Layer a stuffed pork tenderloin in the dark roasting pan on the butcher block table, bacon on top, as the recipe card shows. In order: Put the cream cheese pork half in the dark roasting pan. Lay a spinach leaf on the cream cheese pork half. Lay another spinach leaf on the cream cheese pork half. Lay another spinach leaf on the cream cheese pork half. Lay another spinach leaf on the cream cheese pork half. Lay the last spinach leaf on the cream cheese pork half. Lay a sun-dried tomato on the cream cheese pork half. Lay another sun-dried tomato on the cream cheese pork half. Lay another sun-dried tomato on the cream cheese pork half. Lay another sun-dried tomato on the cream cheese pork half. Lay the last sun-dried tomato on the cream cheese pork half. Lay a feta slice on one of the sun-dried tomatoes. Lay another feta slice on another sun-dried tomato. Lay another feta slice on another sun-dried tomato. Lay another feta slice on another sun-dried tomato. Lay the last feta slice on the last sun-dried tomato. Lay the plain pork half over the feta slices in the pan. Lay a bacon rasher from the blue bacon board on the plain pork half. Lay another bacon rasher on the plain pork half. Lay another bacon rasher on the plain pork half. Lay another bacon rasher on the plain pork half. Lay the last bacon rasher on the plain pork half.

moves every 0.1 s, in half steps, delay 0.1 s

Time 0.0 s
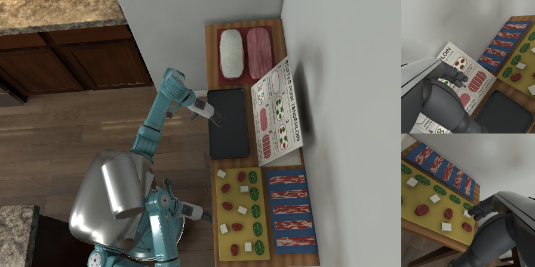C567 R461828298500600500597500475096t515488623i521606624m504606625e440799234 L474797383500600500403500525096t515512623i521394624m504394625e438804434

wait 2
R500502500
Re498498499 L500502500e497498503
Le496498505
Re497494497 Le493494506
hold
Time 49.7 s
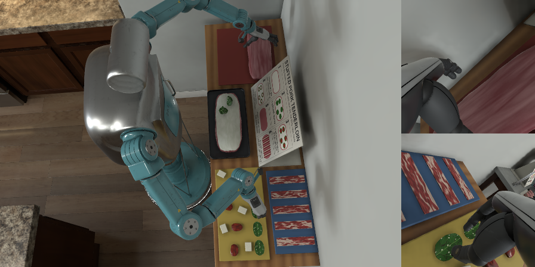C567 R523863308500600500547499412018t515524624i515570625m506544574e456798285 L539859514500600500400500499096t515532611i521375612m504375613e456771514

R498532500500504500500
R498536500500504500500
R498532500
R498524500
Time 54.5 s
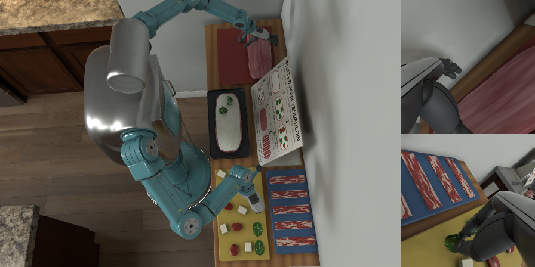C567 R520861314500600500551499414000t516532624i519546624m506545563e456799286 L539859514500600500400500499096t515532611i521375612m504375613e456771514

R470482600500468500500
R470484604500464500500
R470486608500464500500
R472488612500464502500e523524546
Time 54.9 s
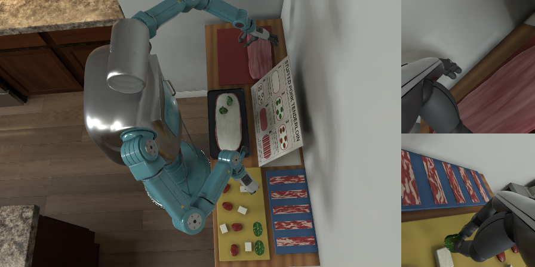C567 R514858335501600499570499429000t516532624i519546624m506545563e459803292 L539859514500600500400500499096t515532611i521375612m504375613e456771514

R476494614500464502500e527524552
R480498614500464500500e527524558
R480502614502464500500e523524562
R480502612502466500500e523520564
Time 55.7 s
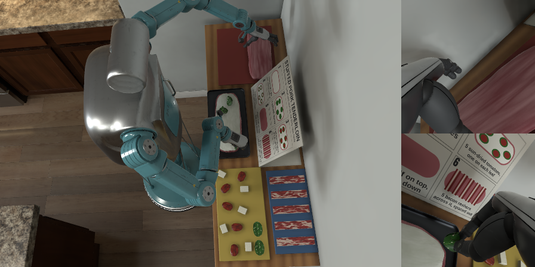C567 R505857383501600499596499473000t516532624i519546624m506545563e469811320 L539859514500600500400500499096t515532611i521375612m504375613e456771514

R482500614500464502500e517504578
R482504612500466500500e513500576
R485518596502472500500e505500564
R487530574502478500500
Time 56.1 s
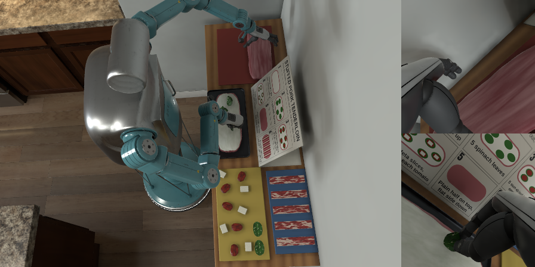C567 R502858407500600499600500498000t516532624i519546624m506545563e472812336 L539859514500600500400500499096t515532611i521375612m504375613e456771514

R493538542
R498538516
R500526504
hold
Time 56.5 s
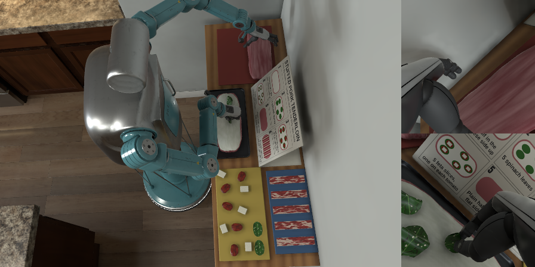C567 R500865415500600499600500505000t515532624i519546624m506545563e470813341 L539859514500600500400500499096t515532611i521375612m504375613e456771514

hold
hold
Rt501510498i500493497m500500501
Rt500503499i498505501m500499505
Rt500495500i497518502m500499509
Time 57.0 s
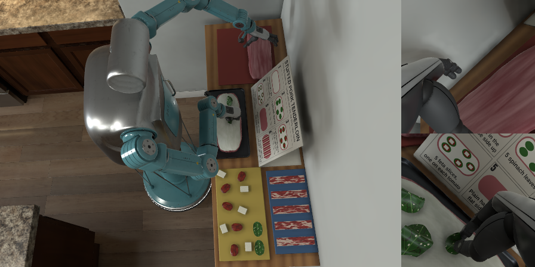C567 R500866415500600500600500505000t515532624i518546624m506545564e470813341 L539859514500600500400500499096t515532611i521375612m504375613e456771514

Rt500492500i497519501m500501507
Ri498520500m500500506
Ri499511499m500500502
Ri499505500m500500501
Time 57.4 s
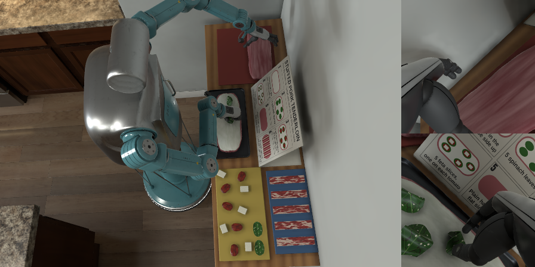C567 R500866415500600500600500505017t515525624i515568625m507544573e470813340 L539859514500600500400500499096t515532611i521375612m504375613e456771514

Rm500499501
hold
hold
R502488498
R502468496
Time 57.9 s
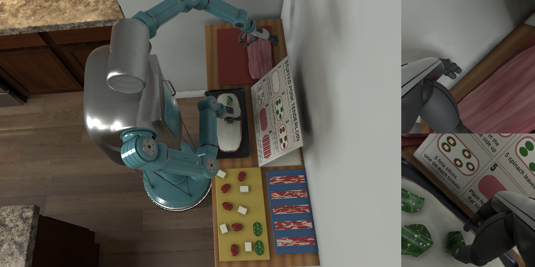C567 R500865415500600500600500505018t515524624i515569625m507543574e470813340 L539859514500600500400500499096t515532611i521375612m504375613e456771514

R502458480500504500500
R505462452500510500500e511492460
R511474422500518500500e505494440
R514488402500524500500e495496428
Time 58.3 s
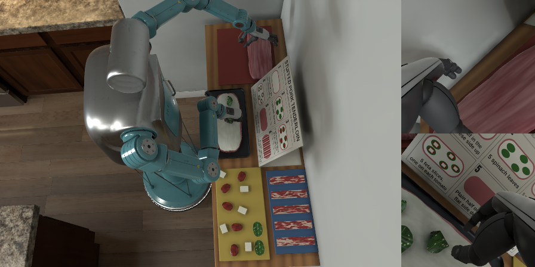C567 R502857406501600500600499498018t515524624i515569625m507543574e472812332 L539859514500600500400500499096t515532611i521375612m504375613e456771514

R514498392500528500500e487498422
R514502390498530500500e483494422
R514502390498530500500e481492424
R516500392500528500500e479486424
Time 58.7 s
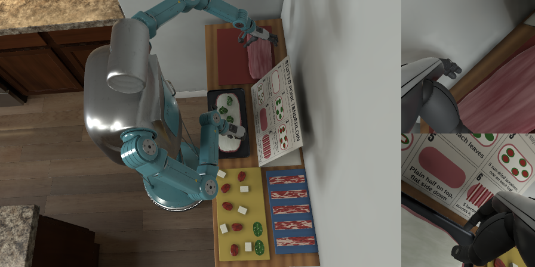C567 R505857383501600500597499477018t515524624i515569625m507543574e468810316 L539859514500600500400500499096t515532611i521375612m504375613e456771514

R516500392500528500500e477484426
R514500392498528500500e475480430
R514502390498528502500e473476432
R516502390500528502500e473472434
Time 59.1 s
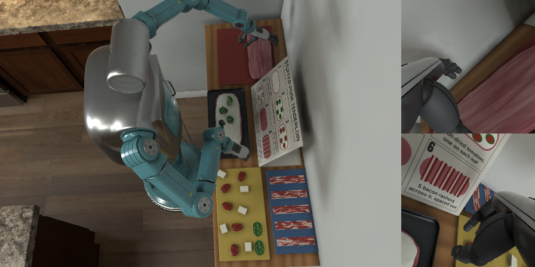C567 R508857359500600500591500458018t515524624i515569625m507543574e463806300 L539859514500600500400500499096t515532611i521375612m504375613e456771514

R516500392500528500500e473468436
R516500392498528500500e473466442
R516502390498530500500e473464446
R518506390500530500500e475462450
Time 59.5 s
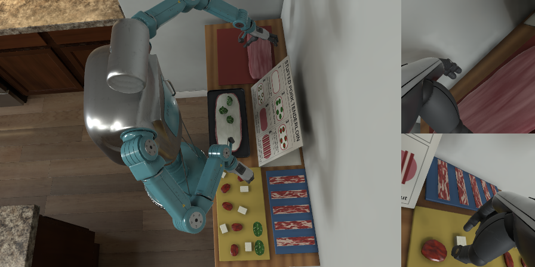C567 R511857336500600500580500440018t515524624i515569625m507543574e457799287 L539859514500600500400500499096t515532611i521375612m504375613e456771514

R520508392500528500500
R524508394500528500500
R528510396500528500500
R530512396498528500500
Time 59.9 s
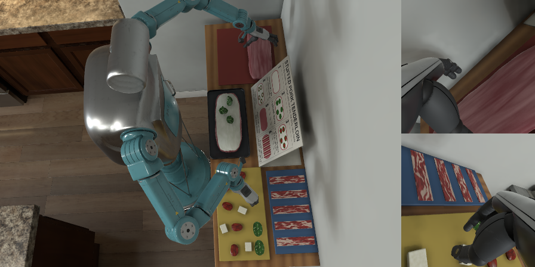C567 R515859316500600500567500426018t515524624i515569625m507543574e453793280 L539859514500600500400500499096t515532611i521375612m504375613e456771514

R530514400498528500500
R529512408500526498500
R525510422500520498500e502486492
R519510440500516500500
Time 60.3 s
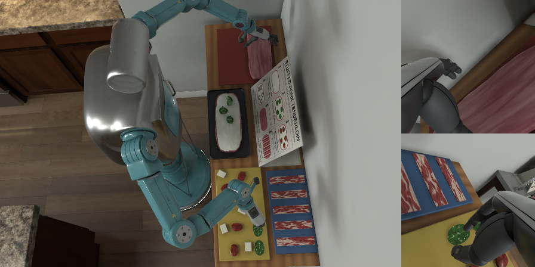C567 R522862294500600500550500414018t515524624i515569625m507543574e452789277 L539859514500600500400500499096t515532611i521375612m504375613e456771514

R513506460498512500500
R506504482
R502500496
hold
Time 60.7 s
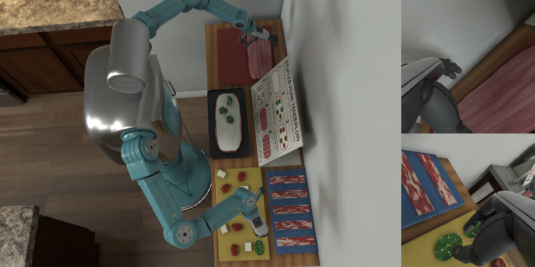C567 R524863289500600500546500411018t515524624i515569625m507543574e452789277 L539859514500600500400500499096t515532611i521375612m504375613e456771514

hold
R498514502500504500500
R498530502500508500500
R498536502500508500500
R500534500
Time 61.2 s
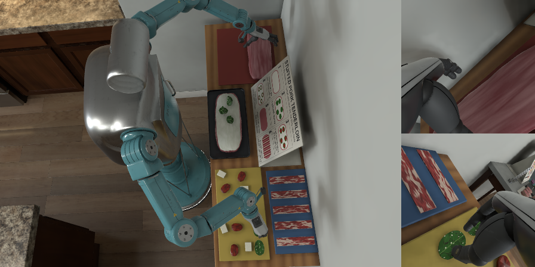C567 R523868289500600500542500409018t515524624i515569625m507543574e453792279 L539859514500600500400500499096t515532611i521375612m504375613e456771514

R500528500500502500500
R500520498
R500510500
Rt500501500
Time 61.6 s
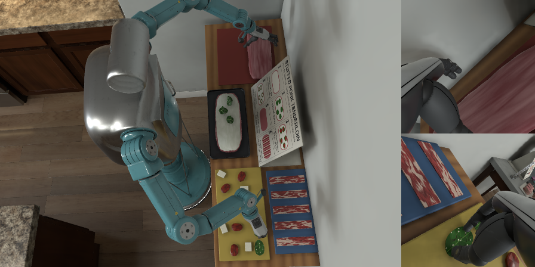C567 R523871289500600500541500409018t515524624i515569625m507543574e453794281 L539859514500600500400500499096t515532611i521375612m504375613e456771514

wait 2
Rt500505500i500495500
hold
Rt500505500i500495500
Rt501506500i501494500
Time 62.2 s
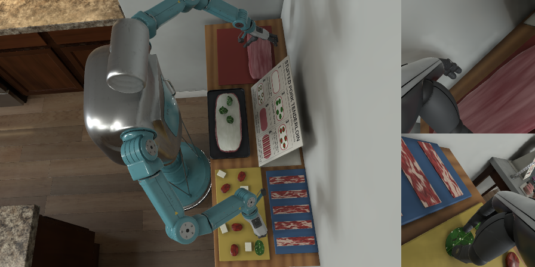C567 R524871289500600500541500409014t514525625i515566625m507543574e453794281 L539859514500600500400500499096t515532611i521375612m504375613e456771514

Rt501506500i501494500
Rt501507500i501494500
Rt501507500i501494500
Rt501502499i501494500
